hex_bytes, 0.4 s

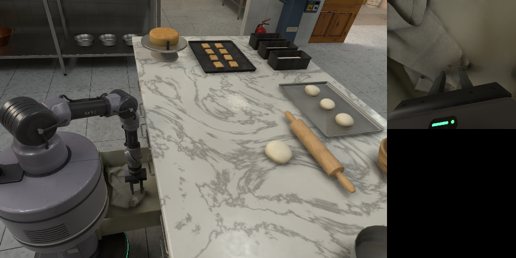R -203 1184 816, 3 99 -14, 98 0 21, 36. Camera 1533, 6 65 76, 100 -9 0

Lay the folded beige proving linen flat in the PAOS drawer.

8148028B37F57F07E0C3E
